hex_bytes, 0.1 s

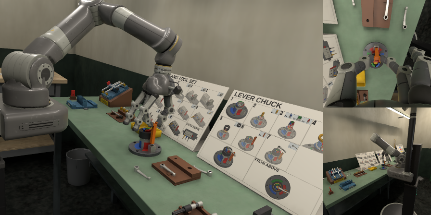R 6 260 847, -4 100 0, -82 -3 -58, 13, tips 0 -20 175, 30 94 176, 0 16 178, -30 98 176. Base. Camera 390, 3 24 97, 99 -12 0

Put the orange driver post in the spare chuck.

8027F884D800800800FFF800800800800800800800800800800800800800800800
